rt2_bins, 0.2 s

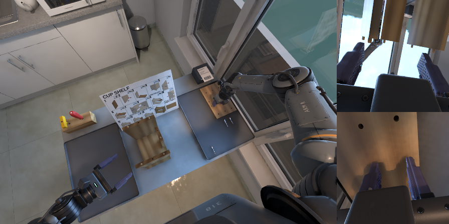R 423 -483 51, 0 0 -100, 1 100 0, 43. L 271 160 339, 31 -86 -42, 94 34 -1, 88. Base. Camera 209 -21 969, 30 -13 -94, -40 -92 0

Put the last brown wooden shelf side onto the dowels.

0 128 126 121 128 127 129 139 128 128 128 128 128 128 16 128 128 128
